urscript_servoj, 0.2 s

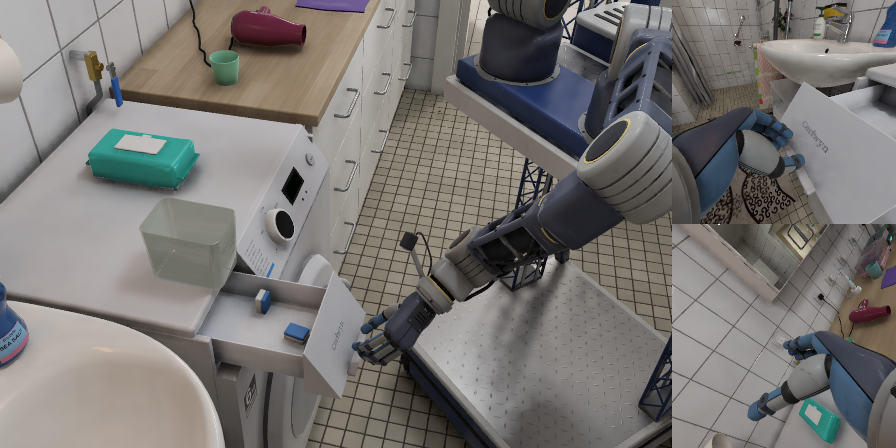R joints -9 3 -3 141 65 -71 72, 623 -258 1298, 95 -28 11, -25 -95 -20, 81, tips 13 -10 103, 18 89 104, 3 89 105, -11 90 102. L joints 39 83 33 118 -8 -63 18, 710 130 799, 50 -54 -68, -73 -68 0, 24, tips 13 -21 104, 18 -58 105, 3 -57 105, -10 -58 102. Torso joints 630. Camera 1120 719 1635, -40 -65 -64, -86 51 1
servoj([-0.1592, 0.0593, -0.0441, 2.4689, 1.1333, -1.2392, 1.2497]) # right
rq_move(0) # right
set_thumb([0.013, -0.010, 0.103]) # right
set_index([0.018, 0.089, 0.104]) # right
set_middle([0.003, 0.089, 0.105]) # right
set_ring([-0.011, 0.090, 0.102]) # right
servoj([0.6786, 1.4525, 0.5798, 2.0537, -0.1322, -1.1035, 0.3132]) # left
rq_move(178) # left
set_thumb([0.013, -0.021, 0.104]) # left
set_index([0.018, -0.058, 0.105]) # left
set_middle([0.003, -0.057, 0.105]) # left
set_ring([-0.010, -0.058, 0.102]) # left
set_torso([0.630])

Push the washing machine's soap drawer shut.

servoj([0.6494, 1.4564, 0.5939, 2.0261, -0.1023, -1.0947, 0.3082]) # left
set_thumb([0.013, -0.020, 0.104]) # left
set_index([0.018, -0.059, 0.105]) # left
